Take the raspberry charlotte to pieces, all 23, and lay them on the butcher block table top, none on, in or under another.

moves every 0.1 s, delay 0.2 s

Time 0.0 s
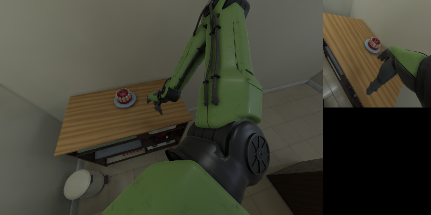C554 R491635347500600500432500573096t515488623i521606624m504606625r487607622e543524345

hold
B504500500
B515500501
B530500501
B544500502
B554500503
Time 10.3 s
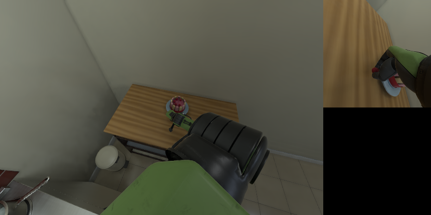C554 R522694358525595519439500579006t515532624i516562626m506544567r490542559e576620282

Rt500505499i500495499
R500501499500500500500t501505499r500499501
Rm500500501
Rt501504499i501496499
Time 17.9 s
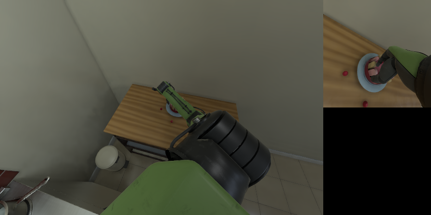C554 R520670387506598482558511580021t515522625i515572625m507544574r490540566e546620314

R536499495501526494500
R532504495502524494500
R521504496501515496500
hold
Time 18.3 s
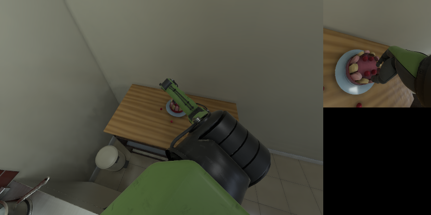C554 R535669385507598480585505552021t515522625i515572625m507544574r490540566e548616317

hold
hold
hold
hold
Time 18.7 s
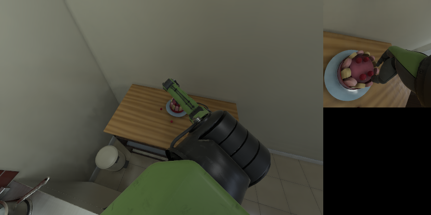C554 R539669384507598479590503544021t515522625i515572625m507544574r490540566e549616318

R500500499
hold
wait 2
R499509499500500501500t500506500i500495500
R499519498500500502500
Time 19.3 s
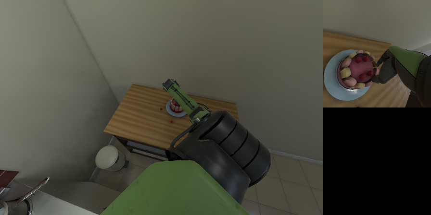C554 R539669384507598479590503544021t515522625i515572625m507544574r490540566e549616318

R500520498i500495500
R500514499500500501500t500505500i500494500
R500507500t500505500
R500503500i500494500
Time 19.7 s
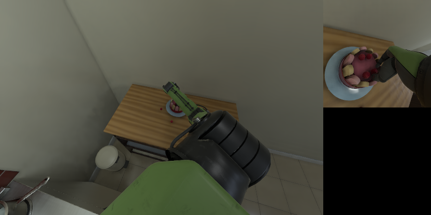C554 R539676383505598479590505544013t515527625i515567626m507544574r490540566e548617317

Rt500505500i501494500
Rt500505500i501493500
Rt501504499i501495499
Rt501506498i501493498m500500497r500500497
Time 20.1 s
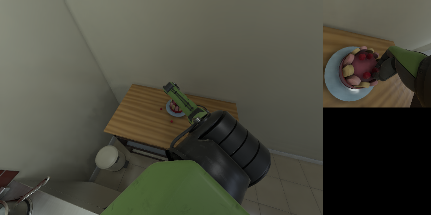C554 R539676384505598479590505544007t515532625i515563626m507544574r490540566e548617317

Ri501493497
Rt500509498i501490498m500500497r500500497
R498502499m500500497r500500497
R498490497500501499500
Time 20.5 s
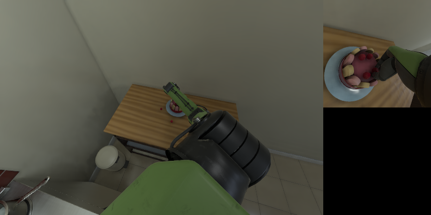C554 R539677384505598479590505544006t515532625i515562626m507544571r490541563e548617317

R499477493501503497500m500500497r500501497
R500482476500507496500
R501502453498510495500
R501519440499508497500
